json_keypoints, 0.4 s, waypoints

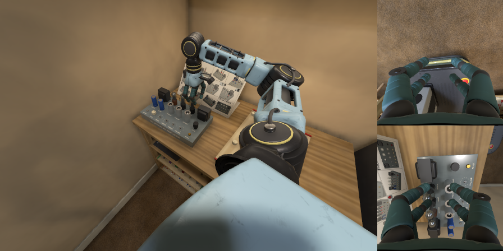R 412 -432 1023, -6 -3 -100, -11 99 -2, 35, tips 18 -26 131, 19 25 131, -19 25 131, -19 -25 131. L 51 316 418, -10 0 -99, 98 -17 -10, 40, tips 19 28 131, 19 -28 131, -19 -28 131, -19 27 131. Base. Head -47 50. Camera 104 -57 1398, 44 -47 -77, -73 -68 0
{"right": {"points": [418.8, -428.1, 1143.0, 414.9, -459.0, 1023.8, 409.0, -404.2, 1022.6], "thumb": [18.5, -25.9, 130.9], "index": [18.6, 25.5, 130.7], "middle": [-18.6, 25.2, 130.9], "ring": [-18.6, -25.2, 131.0]}, "left": {"points": [62.7, 315.7, 537.4, 80.2, 310.6, 415.0, 21.2, 321.0, 421.0], "thumb": [18.6, 28.1, 131.3], "index": [18.6, -28.3, 131.3], "middle": [-18.6, -27.6, 131.4], "ring": [-18.6, 27.5, 131.4]}, "base": [0.0, 0.0, 0.000], "head": [-0.822, 0.874]}

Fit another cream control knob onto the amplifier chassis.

{"right": {"points": [303.5, -507.5, 1150.6, 278.1, -537.2, 1033.8, 306.4, -490.0, 1028.7], "index": [18.6, 25.6, 130.6], "middle": [-18.6, 25.1, 130.9], "ring": [-18.6, -24.7, 131.1]}, "left": {"points": [62.9, 315.7, 537.3, 80.2, 310.7, 414.9, 21.3, 321.0, 420.9], "thumb": [18.6, 28.2, 131.3], "index": [18.6, -27.9, 131.6], "middle": [-18.6, -28.1, 131.6], "ring": [-18.6, 28.0, 131.7]}, "base": [-0.1, -0.2, 0.001]}
